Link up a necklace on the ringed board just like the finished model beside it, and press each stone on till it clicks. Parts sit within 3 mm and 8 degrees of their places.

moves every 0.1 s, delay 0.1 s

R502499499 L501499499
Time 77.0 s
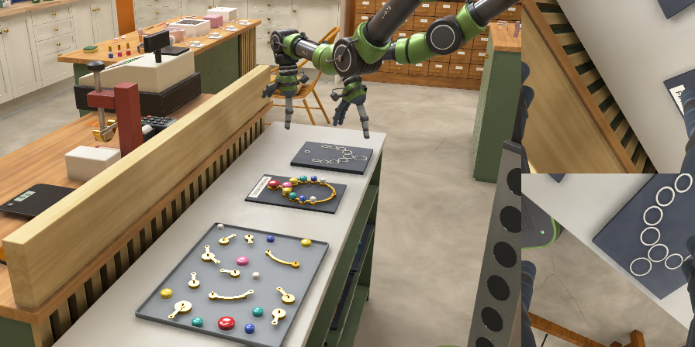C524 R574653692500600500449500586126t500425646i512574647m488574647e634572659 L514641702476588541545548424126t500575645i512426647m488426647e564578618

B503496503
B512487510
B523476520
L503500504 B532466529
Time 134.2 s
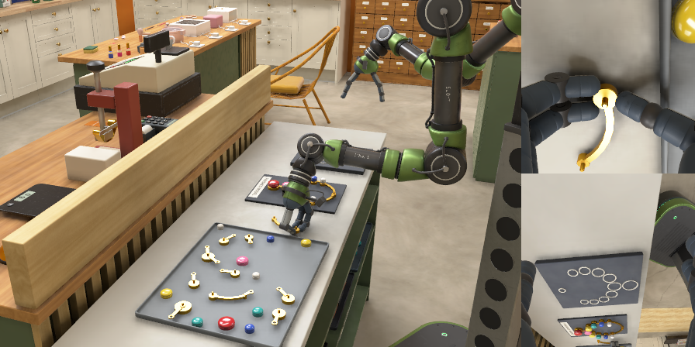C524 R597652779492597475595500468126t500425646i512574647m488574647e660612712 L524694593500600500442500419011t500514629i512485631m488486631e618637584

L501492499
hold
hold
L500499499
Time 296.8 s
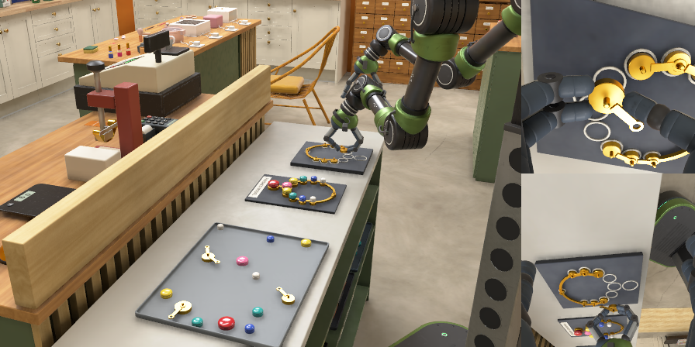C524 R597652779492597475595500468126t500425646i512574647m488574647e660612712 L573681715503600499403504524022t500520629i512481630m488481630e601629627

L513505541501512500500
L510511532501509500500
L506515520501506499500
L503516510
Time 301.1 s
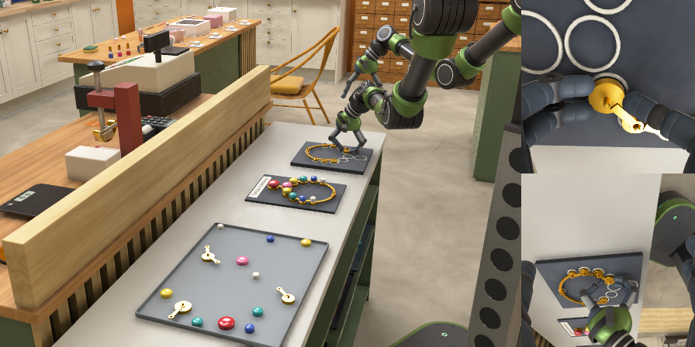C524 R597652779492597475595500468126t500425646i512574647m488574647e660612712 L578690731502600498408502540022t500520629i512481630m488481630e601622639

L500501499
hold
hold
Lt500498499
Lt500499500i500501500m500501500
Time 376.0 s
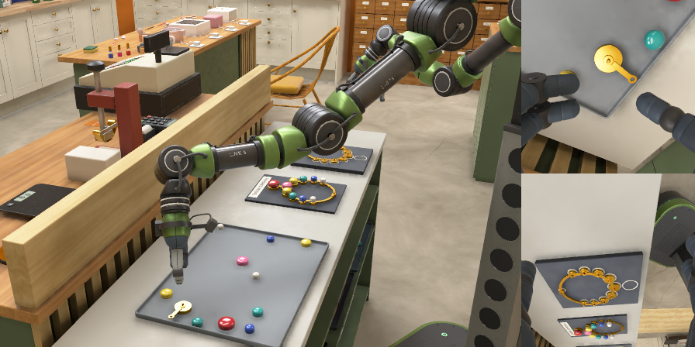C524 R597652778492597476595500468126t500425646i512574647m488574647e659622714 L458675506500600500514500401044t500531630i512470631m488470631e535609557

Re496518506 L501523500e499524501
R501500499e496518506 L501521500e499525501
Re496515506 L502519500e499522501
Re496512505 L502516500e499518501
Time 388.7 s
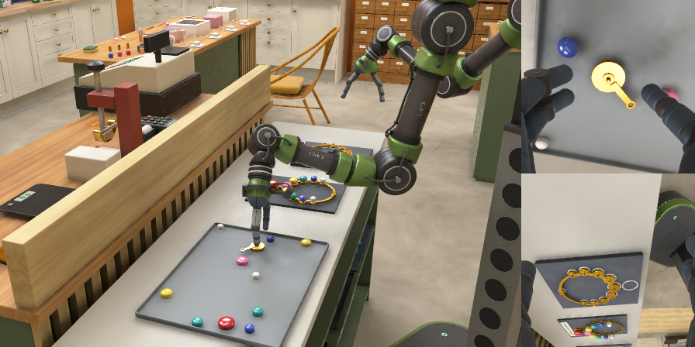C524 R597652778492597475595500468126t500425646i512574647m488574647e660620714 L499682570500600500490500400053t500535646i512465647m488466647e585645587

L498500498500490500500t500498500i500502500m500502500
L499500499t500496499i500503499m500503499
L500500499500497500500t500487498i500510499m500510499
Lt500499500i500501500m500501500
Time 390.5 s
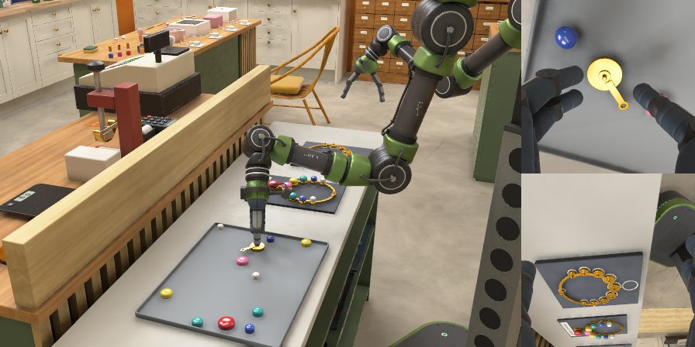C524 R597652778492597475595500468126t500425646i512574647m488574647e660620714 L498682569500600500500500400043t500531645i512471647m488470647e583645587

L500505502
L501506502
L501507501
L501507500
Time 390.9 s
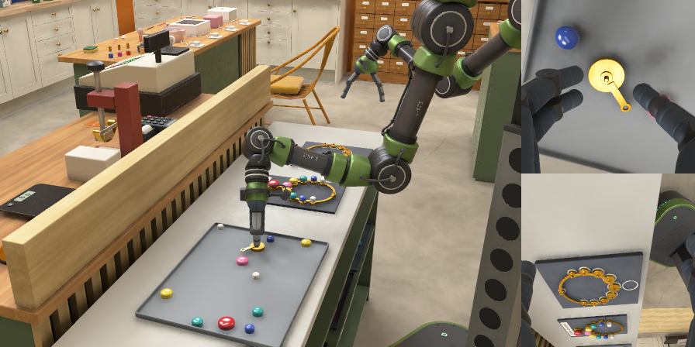C524 R597652778492597475595500468126t500425646i512574647m488574647e660620714 L498684570500600500500500400043t500531645i512471647m488470647e583645587

L501506500
L501506499
L501506499
L501506499
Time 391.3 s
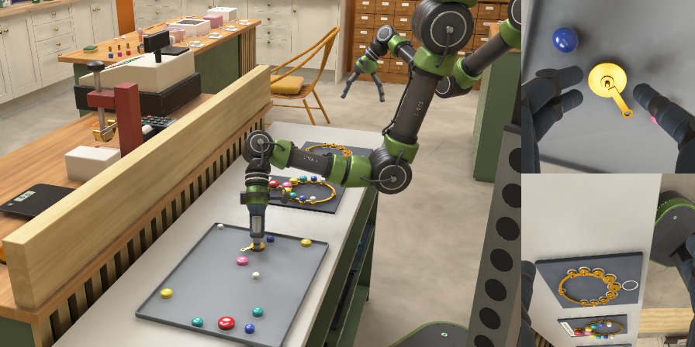C524 R597652778492597475595500468126t500425646i512574647m488574647e660620714 L498687570500600500500500400043t500531645i512471647m488470647e584645587

L501505500
L501504500
L501503500
L501502500
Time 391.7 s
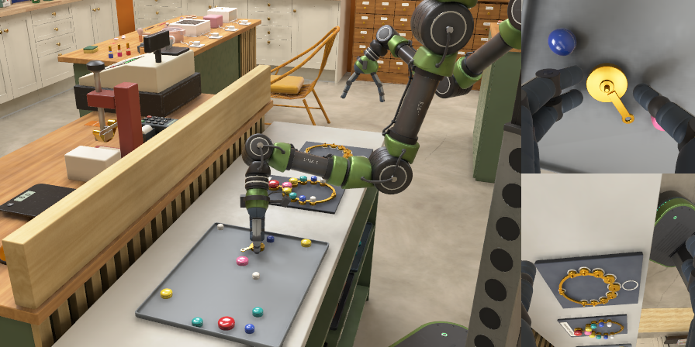C524 R597652778492597475595500468126t500425646i512574647m488574647e660620714 L498689570500600500500500400043t500531645i512471647m488470647e584645587

hold
L501501500
L500501499
L500502499
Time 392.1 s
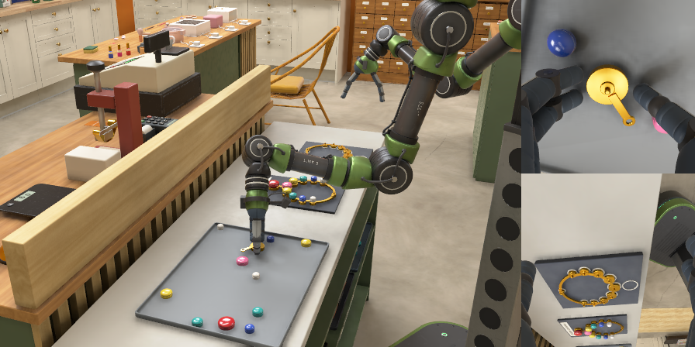C524 R597652778492597475595500468126t500425646i512574647m488574647e660620714 L498689570500600500500500400043t500531645i512471647m488470647e584645587

hold
L501501500
hold
L501502500
L501499499i500499500
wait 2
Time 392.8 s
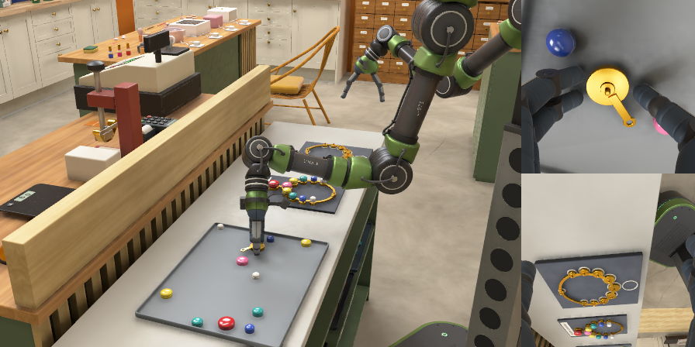C524 R597652778492597475595500468126t500425646i512574647m488574647e660620714 L498690570500600500500500400043t500531645i512470646m488470647e584645587

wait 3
L501500500
hold
L501501500t500495500i500505500m500505500
hold
Lm500505500
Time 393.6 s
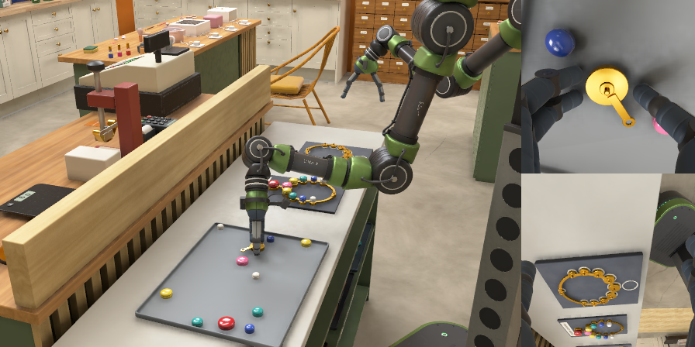C524 R597652778492597475595500468126t500425646i512574647m488574647e660620714 L498690570500600500500500400040t500529645i512472646m488471647e584645587

Lt500496500i500505500m500505500
Lt500496500i500504500m500505500
Lt500496500i500504500m500505500
Lt500501500i500499500m500505500
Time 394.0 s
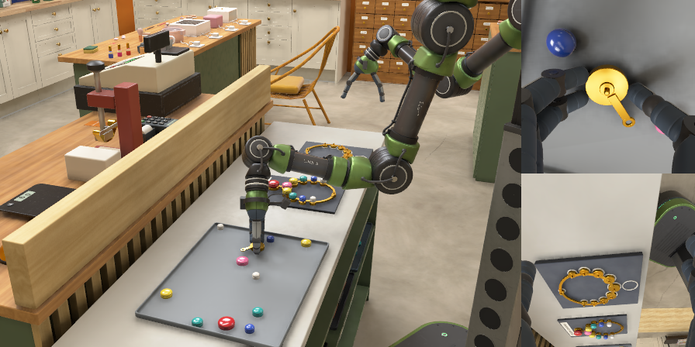C524 R597652778492597475595500468126t500425646i512574647m488574647e660620714 L498690570500600500500500400032t500525645i512475646m488476647e584645587

Lt500498499i500502499m500502499
Lt500494498i500505499m500504499
Lt500490497i500507498m500505498
Li500506499
Lt500492498m500506499
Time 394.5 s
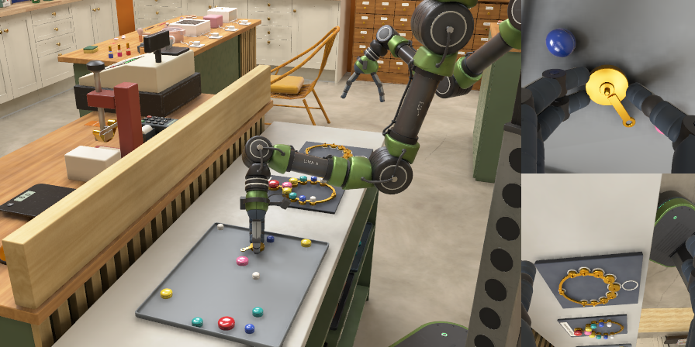C524 R597652778492597475595500468126t500425646i512574647m488574647e660620714 L498690570500600500500500400030t500524645i512476646m488477646e584645587

Li500506499
hold
Lm500506498
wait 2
L501501499501500500500t500495499i500505499m500505499
L501502499t500496499i500504499m500504499
L501502499502500500500t500497499i500503499m500503499
L501503499503500500500t500497500
L501503499503500500500t500498500m500502500
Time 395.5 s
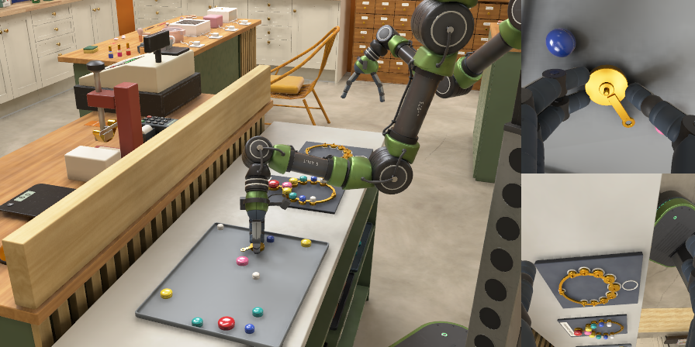C524 R597652778492597475595500468126t500425646i512574647m488574647e660620714 L498690570500600501500501400030t500524645i512476646m488477646e584645587

Li500503500
hold
Lt500499500
L501503500m500503499
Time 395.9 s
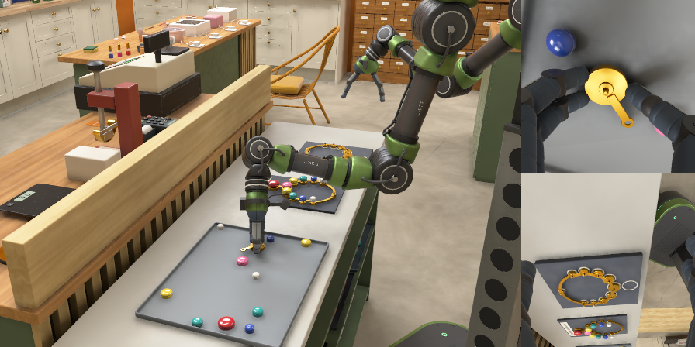C524 R597652779492597475595500468126t500425646i512574647m488574647e660620714 L498690570499600503500503400031t500524645i512475647m488476647e584645587

hold
hold
Li500503499
hold
hold
Lt500497500i500504499m500504499
Lt500492499i500508498m500507498
Lt500488497i500511497m500510497
Lm500510497
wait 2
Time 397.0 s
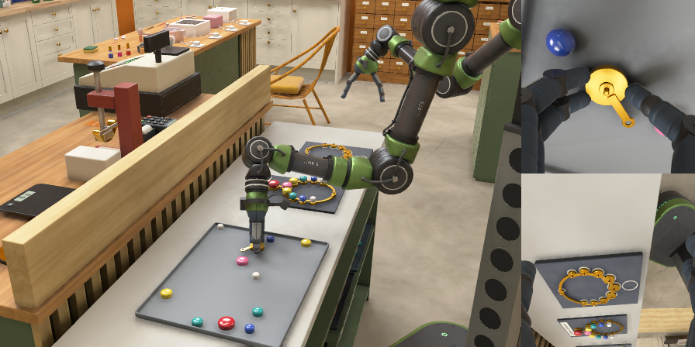C524 R597652778492597475595500468126t500425646i512574647m488574647e659620714 L498690570499600503500503400029t500523645i512476646m488478646e584645587

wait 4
L501502500
R500500499e500496500 L501499500e499496500
Re500493499 L501494500e499492500
R501500499e501488498 L501488500e499486500
Re501485498 L501482499e499482500
Re502481497 L501479499t500491497m500507498e499478500
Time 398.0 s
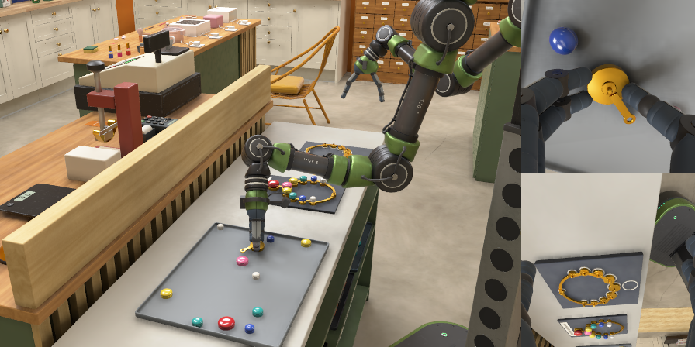C524 R597652778492597475595500468126t500425646i512574647m488574647e660617713 L498687570500600503500503400021t500519644i512480645m488481645e584641587

Re501480497 L501477499t500490497i500507499m500507499e499477500
Re501480498 L501477500e499477500
Re501481498 L501479500e499479500
Re500483499 L501482500e499482500
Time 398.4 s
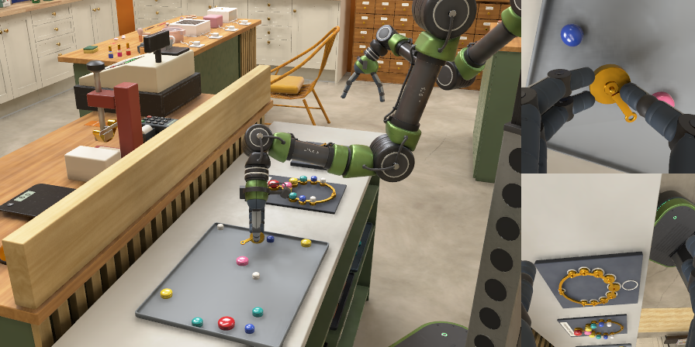C524 R597652778492597475595500468126t500425646i512574647m488574647e661611712 L498680570500600503500503400021t500519644i512480646m488481646e584634587

R501499499 L501487500t500489497i500508498m500508498e499486500
L501492499
hold
hold
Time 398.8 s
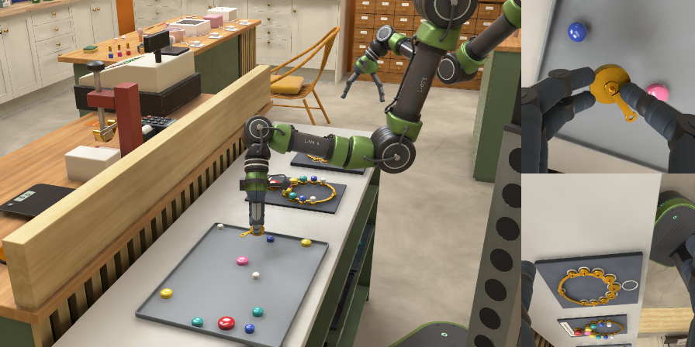C524 R597652778492597475595500468126t500425646i512574647m488574647e661608711 L498676570500600503500503400021t500519645i512481646m488482646e584630587

hold
L501499500
L501500501t500491496i500506498m500506498
L500502502500501500500t500492497i500505499m500505499
R501499500 L499504503t500493497m500504499
L498507506500502500500t500493498i500504499
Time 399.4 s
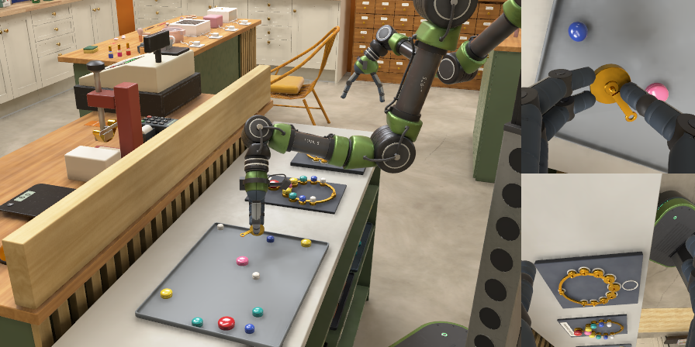C524 R597652778492597475595500468126t500425646i512574647m488574647e661608711 L498676570500600503499503400021t500519645i512480646m488482646e584630587

L497510508499502500500t500494498m500504499
L496512509499503500500i500504499
L496512509m500503499
L496512510499503501500
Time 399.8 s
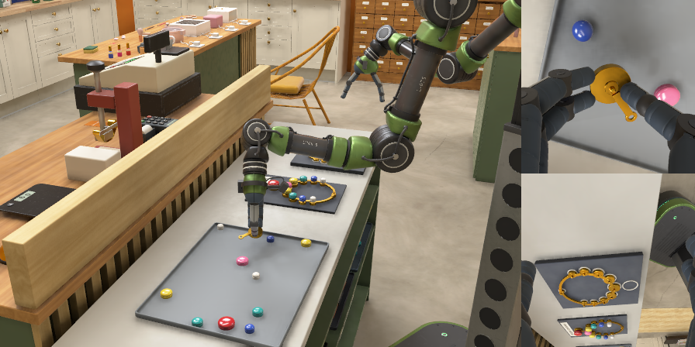C524 R597652778492597475595500468126t500425646i512574647m488574647e661608712 L496680573500600502497502400021t500520645i512480646m488482646e583630587

L497512510499503501500
L497512510499503501500i500503499
L497511509499502500500
L497509508499502500500
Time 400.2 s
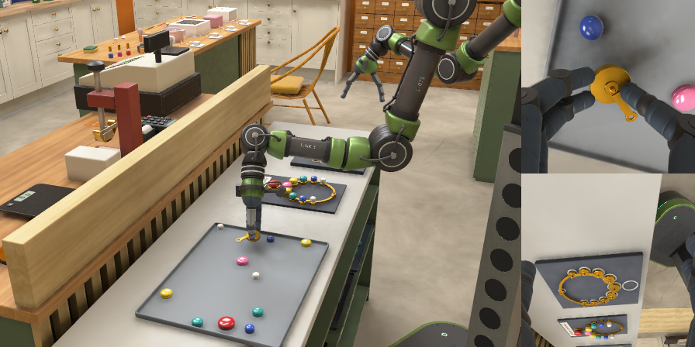C524 R597652778492597475595500468126t500425646i512574647m488574647e661608712 L495685577500600501493501400022t500519645i512480646m488481646e583630588

L498507506
L499504504
L500502502
L500500501
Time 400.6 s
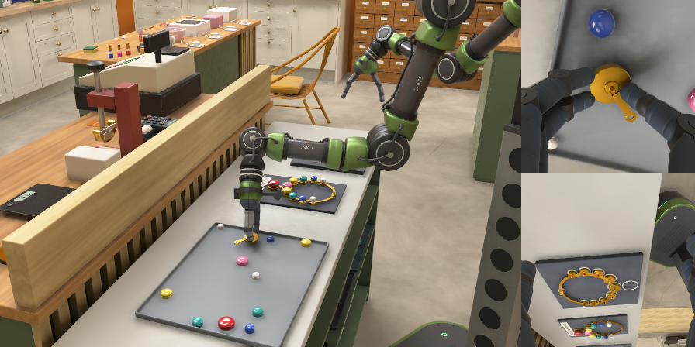C524 R597652778492597475595500468126t500425646i512574647m488574647e661608712 L494687579500600500492500400022t500519645i512480646m488481646e582630589

hold
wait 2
Lt500496498i500503499m500502499
Lt500499500i500501500m500501500
Lt500501500i500499500m500499500
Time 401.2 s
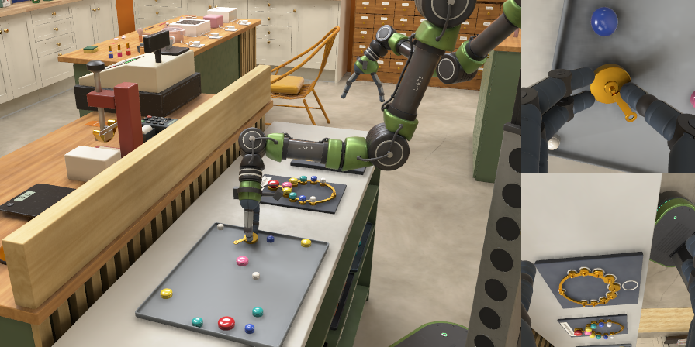C524 R597652778492597475595500468126t500425646i512574647m488574647e661608712 L494687579500600500492500400022t500519644i512480646m488481646e582630589

Lt500502500i500498500m500498500
Lt500502500
Lt500502500m500497500
Lt500505500i500496500m500495500
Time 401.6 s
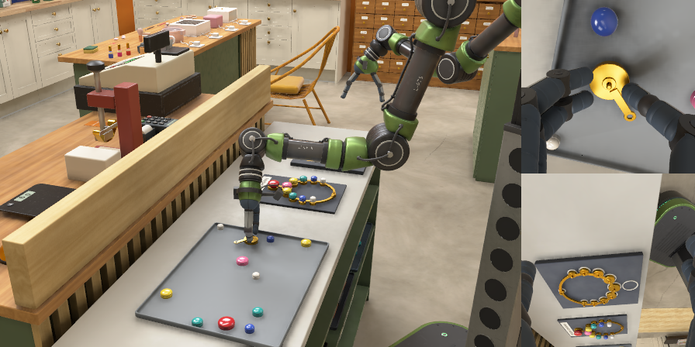C524 R597652778492597475595500468126t500425646i512574647m488574647e661608712 L494687579500600500492500400025t500521645i512478646m488479646e582630589

Lt500506500i500495500m500494500
hold
Lt500503500
Lt500505500i500496500m500496500
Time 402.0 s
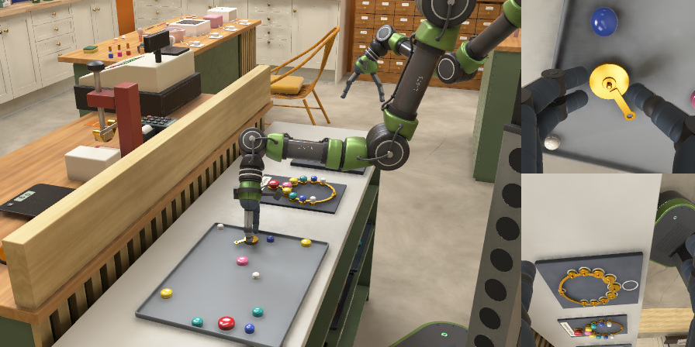C524 R597652778492597475595500468126t500425646i512574647m488574647e661608712 L494687579500600500492500400036t500527645i512474646m488474646e582630589

hold
hold
hold
hold
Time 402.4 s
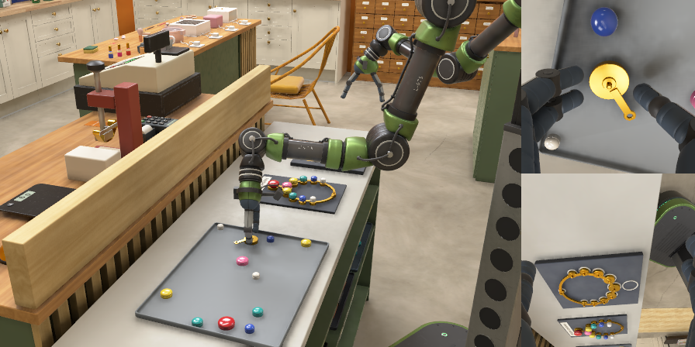C524 R597652778492597475595500468126t500425646i512574647m488574647e661608712 L494687579500600500492500400044t500531645i512470646m488470646e582630589

hold
L502500499
L503501498501501500500
L503502497502501500500
L502503498
L501503499
L501503499
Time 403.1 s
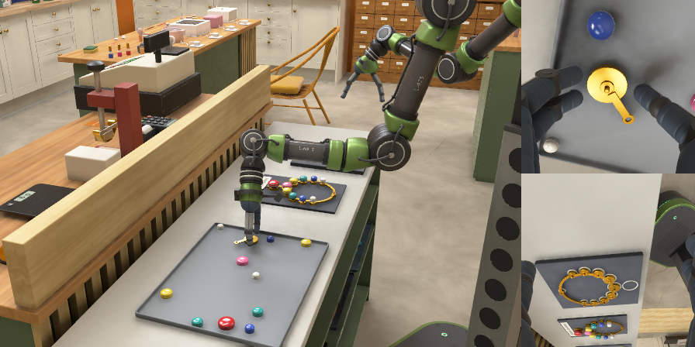C524 R597652778492597475595500468126t500425646i512574647m488574647e661608712 L494688578500600502491502400044t500531645i512470646m488470646e582630589

L501502499
L501501500
L501501500
L501501500
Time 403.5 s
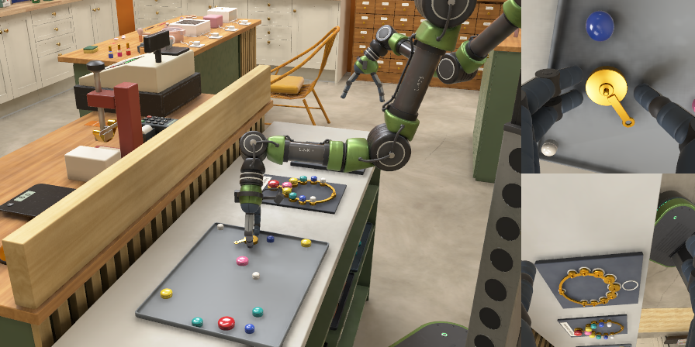C524 R597652778492597475595500468126t500425646i512574647m488574647e661608712 L494689578500600502491502400044t500531645i512470646m488470646e582630589

L501501499
hold
L501501499t500500501
Lt500500501
hold
L501500500
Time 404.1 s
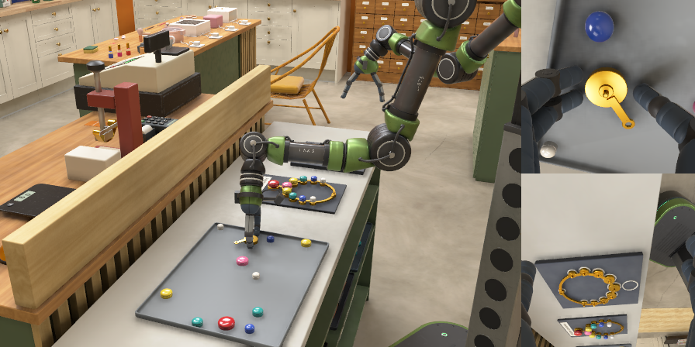C524 R597652778492597475595500468126t500425646i512574647m488574647e661608712 L494690578500600502491502400043t500531645i512470646m488470646e582630589

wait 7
Lt500495500i500505500m500504500
hold
Lm500504500
Lt500495500i500505500m500504500
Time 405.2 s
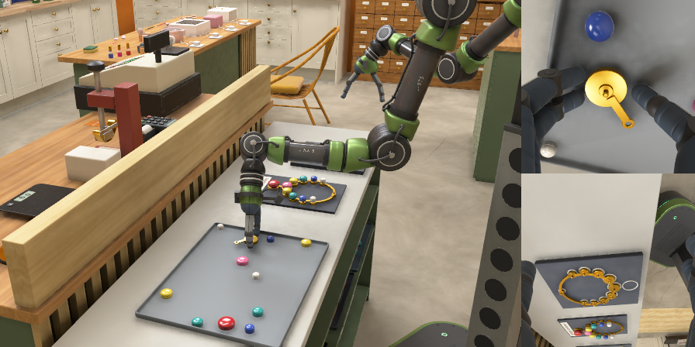C524 R597652778492597475595500468126t500425646i512574647m488574647e661608712 L494690578500600502491502400037t500528646i512474646m488473646e582630589

Lt500495500i500504500m500504500
Lt500495500i500505500m500504500
Lt500500499i500499500m500504500
Lt500497499i500502500m500501500
Lt500495498i500503499m500502499
hold
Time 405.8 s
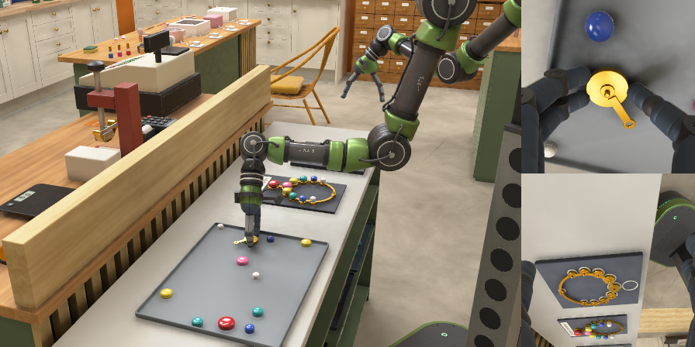C524 R597652778492597475595500468126t500425646i512574647m488574647e661608712 L494690578500600502491502400031t500525645i512477647m488476646e582630589

Lt500495499
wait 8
L501498500
L502494500
L502490502
L504490506500502500500
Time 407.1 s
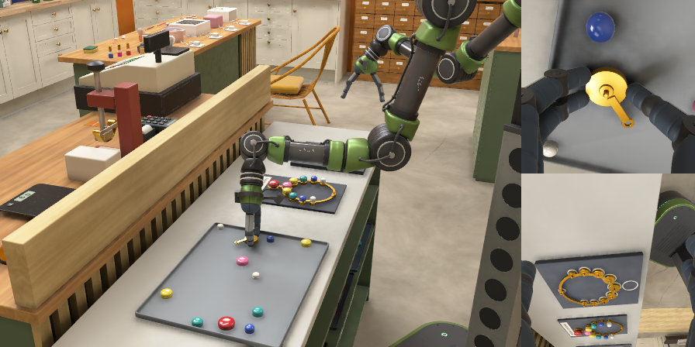C524 R597652778492597475595500468126t500425646i512574647m488574647e661608712 L495688579500600502491502400027t500522644i512479646m488477646e583630589

L505493510500504500500m500502500
L506496513500506500500i500502500m500502500
L506498515500507500500t500498500m500502500
L500500497500499500500t500498501i500503501m500503501
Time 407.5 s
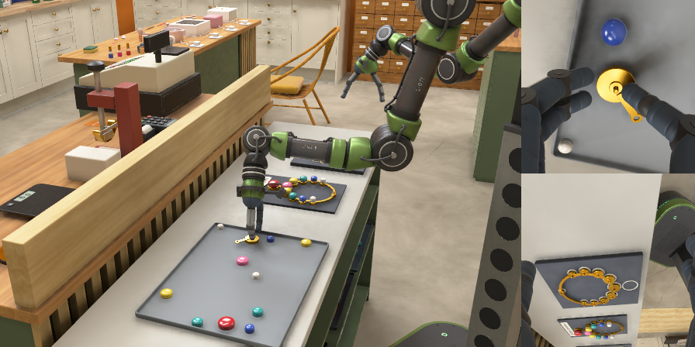C524 R597652778492597475595500468126t500425646i512574647m488574647e661608712 L496687583500600502485502401023t500520644i512480646m488479646e585630589

Lt500498501i500503501m500503501
Lt500498501i500504501m500503501
Lt500496501i500505500m500505500
Lt500496500i500506500m500505500
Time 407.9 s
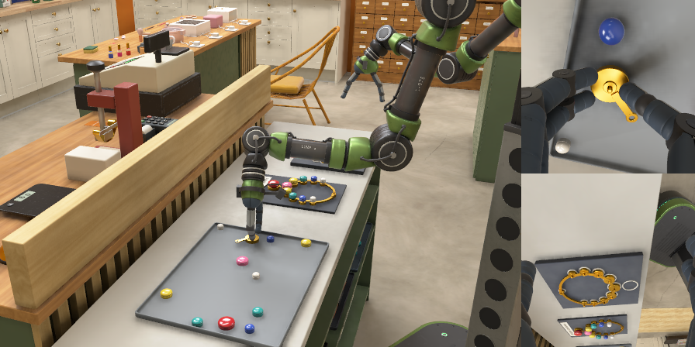C524 R597652778492597475595500468126t500425646i512574647m488574647e661608712 L495687581500600502488502401017t500518645i512484647m488482647e584630589

Lt500495500i500506500m500505500
Lt500495500i500506500m500505500
Lt500495500i500506500m500505500
Lt500495500i500506500m500505500
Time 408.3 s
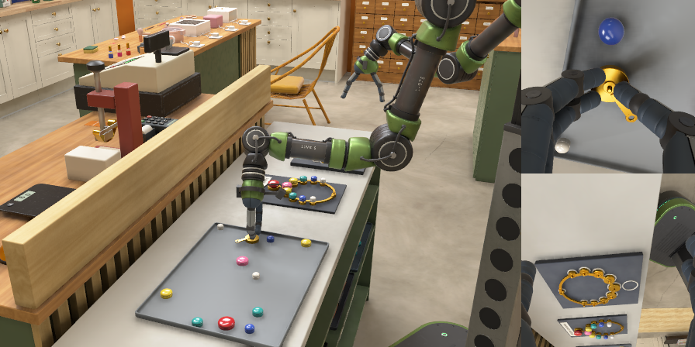C524 R597652778492597475595500468126t500425646i512574647m488574647e661608712 L496687581500600502488502401005t500512646i512491647m488488647e584630589

L501499499t500495500i500505500m500505500
L501498499t500495500m500505500
L501497499t500499499i500502499m500501499
L501495500t500496498i500504498m500504498
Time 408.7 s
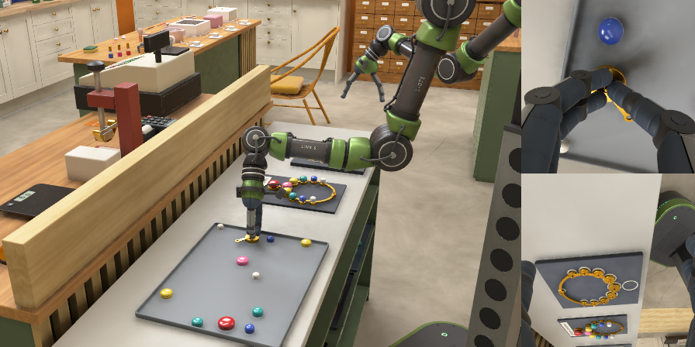C524 R597652778492597475595500468126t500425646i512574647m488574647e661608712 L496687580500600502488502401000t500507645i512495647m488493647e584630589

L501493499t500496498i500504498
L501491499500499500500
L501491497499498500500m500502500
L500492497
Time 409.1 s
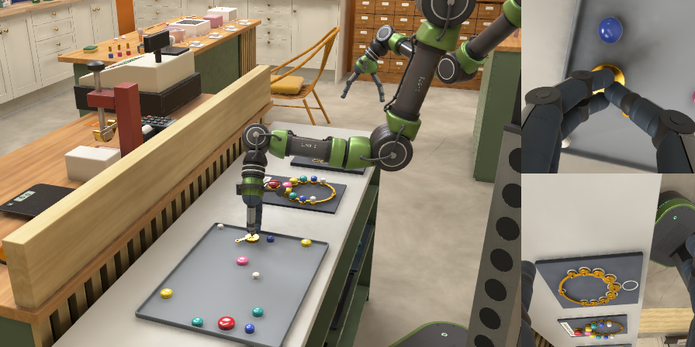C524 R597652778492597475595500468126t500425646i512574647m488574647e661608712 L496684580500600502489502401000t500505644i512496646m488495645e584630589

L499493497498499501500
hold
L500497498
L501499499500499500500
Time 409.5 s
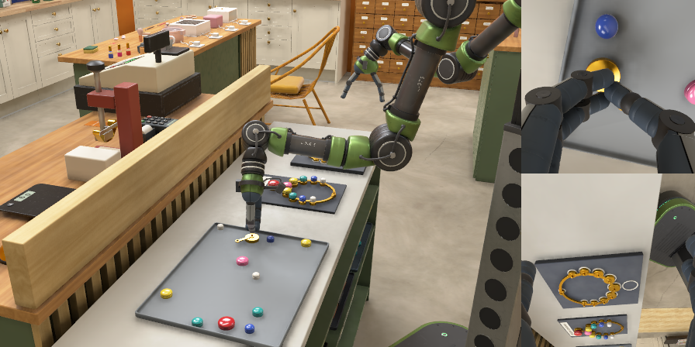C524 R597652778492597475595500468126t500425646i512574647m488574647e661608712 L495683580500600500490500401000t500505644i512496646m488495646e583630589

L501499499
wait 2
Lt500498500m500501500
Lt500509504i500491504m500490504
Lt500524507i500475507m500473507
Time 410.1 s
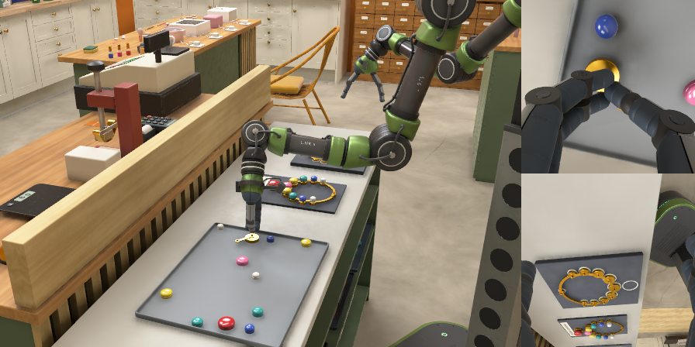C524 R597652778492597475595500468126t500425646i512574647m488574647e661608712 L495682579500600500491500400000t500506645i512496646m488495646e583630589

Lt500548506i500447505m500449505
Lt500553501i500448501m500444499
Lt500546495i500460497m500462497
Lt500529493i500475495m500475494
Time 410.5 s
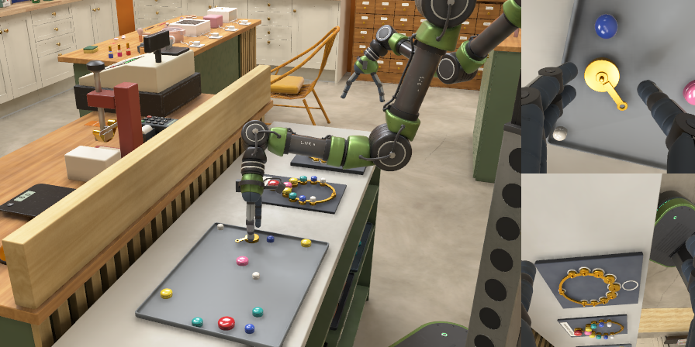C524 R597652778492597475595500468126t500425646i512574647m488574647e661608712 L495682579500600500491500400090t500553652i512448653m488445652e583630589

Lt500515495i500483495m500486496
Li500489496m500491497
Lt500497499i500499497m500501498
Lt500492500i500504499m500505499
